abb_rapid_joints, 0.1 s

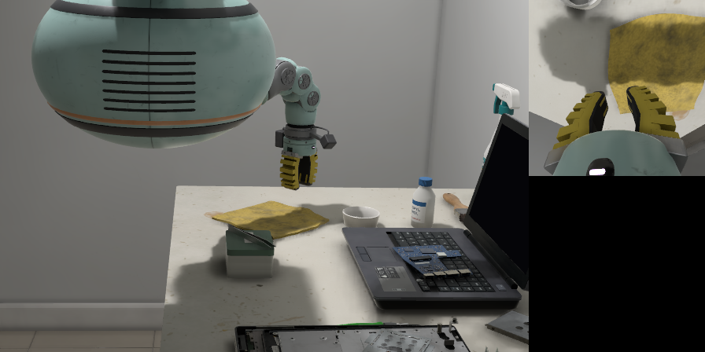R joints 78 12 -31 16 -52 -37 -101, 538 -277 70, -2 -1 -100, -73 69 1, 30. Torso joints 586. Camera -1210 -63 580, 96 -8 -27, -7 -100 3
MoveAbsJ [78.1,11.6,-30.9,16.0,-51.5,-36.8,-100.8], vmax, fine, tool0;
g_MoveTo 29.5;
Set_torso [586.2];

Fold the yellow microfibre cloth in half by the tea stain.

MoveAbsJ [78.5,11.8,-30.8,15.8,-50.0,-36.7,-99.2], vmax, fine, tool0;
g_MoveTo 28.0;
